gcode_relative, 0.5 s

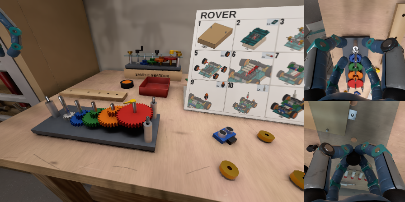R 303 -750 130, 0 0 -100, 69 -72 0, 12, tips 0 -12 121, 10 0 121, 0 13 121, -15 0 122. L 426 284 173, 0 0 -100, 86 50 0, 36, tips 0 25 123, 24 0 123, 0 -25 123, -25 0 123. Base. Head -5 31. Camera 167 -8 200, 85 -8 -52, -9 -100 0

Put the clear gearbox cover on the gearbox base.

T1 G91 G1 X-25.7 Y6.5 Z4.3 A0.1 B0.2 C19.9 S0.0
